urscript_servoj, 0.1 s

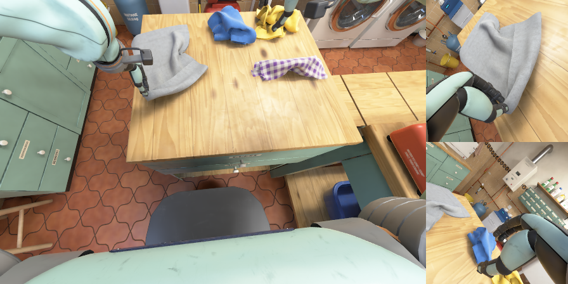R joints 108 88 -79 120 80 -49 62, 583 -186 1012, 31 15 -94, 85 40 35, 49, tips 13 8 105, 18 70 106, 4 71 105. L joints 140 63 -125 122 105 -61 104, 487 149 886, -28 -2 -96, -96 -9 28, 0, tips 15 -35 103, 17 -48 105, 3 -47 105. Torso joints 140. Base. Head -6 54. Camera 198 -8 1220, 34 -6 -94, -10 -100 3
servoj([1.8828, 1.5285, -1.3756, 2.0904, 1.4047, -0.8541, 1.0848]) # right
rq_move(99) # right
set_thumb([0.013, 0.008, 0.105]) # right
set_index([0.018, 0.070, 0.106]) # right
set_middle([0.004, 0.071, 0.105]) # right
servoj([2.4434, 1.1000, -2.1778, 2.1263, 1.8244, -1.0676, 1.8158]) # left
rq_move(254) # left
set_thumb([0.015, -0.035, 0.103]) # left
set_index([0.017, -0.048, 0.105]) # left
set_middle([0.003, -0.047, 0.105]) # left
set_torso([0.140])
set_base([0.000, 0.000, 0.0000])
set_head([-0.0999, 0.9487])

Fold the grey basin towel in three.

servoj([1.8848, 1.5135, -1.3775, 2.0870, 1.3994, -0.8692, 1.1030]) # right
servoj([2.4437, 1.0999, -2.1771, 2.1250, 1.8263, -1.0679, 1.8138]) # left
rq_move(255) # left
set_thumb([0.016, -0.054, 0.094]) # left
set_index([0.016, -0.031, 0.098]) # left
set_middle([0.004, -0.039, 0.101]) # left
